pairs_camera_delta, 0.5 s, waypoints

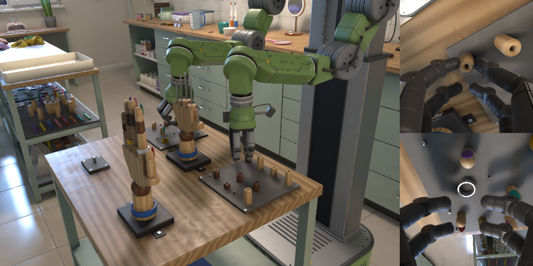R -74 -40 1214, -6 80 59, -90 22 -38, 32, tips 18 -24 131, 18 24 131, -18 24 131, -18 -24 131. L 115 61 977, 5 91 41, 6 40 -91, 14, tips 19 15 147, 18 -15 147, -18 -12 146, -18 12 146. Base. Camera 1269, -5 -91 -40

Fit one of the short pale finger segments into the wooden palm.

R: position x=+0 y=+0 z=+0 rotation rx=+0.0 ry=-0.4 rz=+0.1 grip=-1 index index_x=+0 index_y=+0 index_z=+0 middle middle_x=+0 middle_y=+0 middle_z=+0 ring ring_x=+0 ring_y=+0 ring_z=+0 | L: position x=-2 y=-15 z=-7 rotation rx=+0.0 ry=-1.3 rz=-0.7 grip=-14 thumb thumb_x=+0 thumb_y=-6 thumb_z=-2 index index_x=+0 index_y=+8 index_z=-3 middle middle_x=+0 middle_y=+4 middle_z=-1 ring ring_x=+0 ring_y=-4 ring_z=-1 | base forward=+0 left=+0 turn_left=-0.1
